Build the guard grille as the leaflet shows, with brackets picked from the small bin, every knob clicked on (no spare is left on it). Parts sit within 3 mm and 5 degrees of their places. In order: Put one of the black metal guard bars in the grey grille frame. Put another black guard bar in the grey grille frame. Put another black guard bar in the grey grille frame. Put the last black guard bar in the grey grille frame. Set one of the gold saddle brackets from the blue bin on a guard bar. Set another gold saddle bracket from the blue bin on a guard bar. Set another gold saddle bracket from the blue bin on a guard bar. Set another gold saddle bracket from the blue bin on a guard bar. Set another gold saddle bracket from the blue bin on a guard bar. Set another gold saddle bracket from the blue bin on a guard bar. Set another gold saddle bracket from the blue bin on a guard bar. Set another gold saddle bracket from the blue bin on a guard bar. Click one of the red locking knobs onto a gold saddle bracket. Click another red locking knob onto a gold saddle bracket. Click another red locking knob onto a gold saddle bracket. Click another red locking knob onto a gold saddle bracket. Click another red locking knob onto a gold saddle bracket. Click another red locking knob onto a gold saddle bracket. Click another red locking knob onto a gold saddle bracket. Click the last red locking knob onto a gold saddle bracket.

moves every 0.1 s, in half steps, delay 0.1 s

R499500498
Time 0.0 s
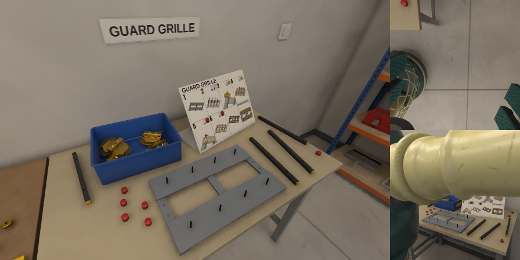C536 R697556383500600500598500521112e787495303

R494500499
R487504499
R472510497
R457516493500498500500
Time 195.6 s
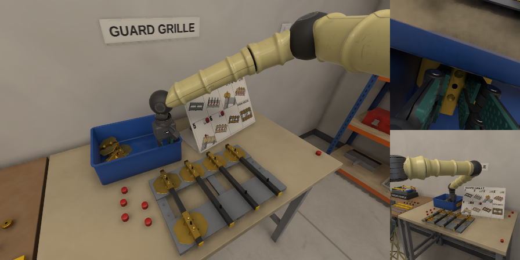C536 R470629390500600500411500455020e578518382

R489452502
R488436503
R485422503
R491414501
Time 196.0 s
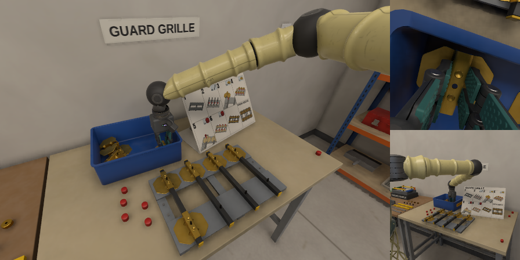C536 R468618391500600500411500455020e580514383

R498414497502498499500
R504418492
R512428485
R527452468e538496499
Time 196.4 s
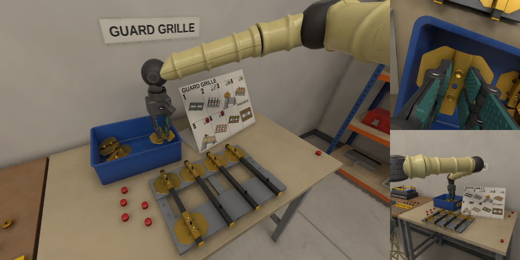C536 R468600390500600501411500454020e585509383

R540478448
R549494437
R552500430497498499500
R552502430
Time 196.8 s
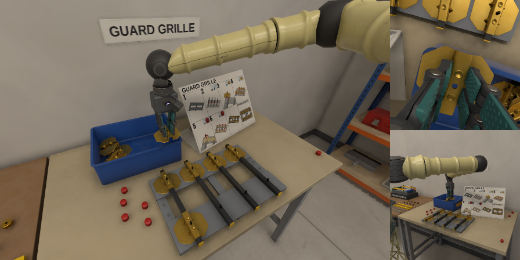C536 R479596377500600501411500454020e595510382

R550500431
R550502431
R552504430
R554504429499498498500
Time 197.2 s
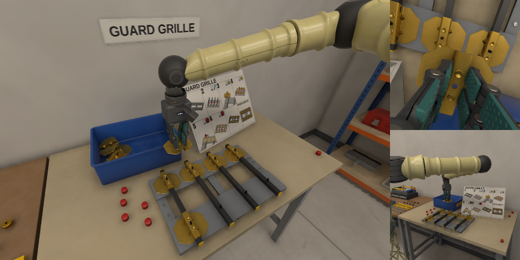C536 R488597364500600500412500453020e605510381

R554504429
R554504429
R554504429
R556506432500498500500
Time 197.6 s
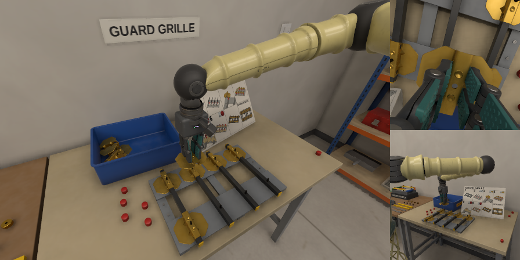C536 R500598349500600500412500453020e614511379

R555510435
R550522438
R544534440
R544544443
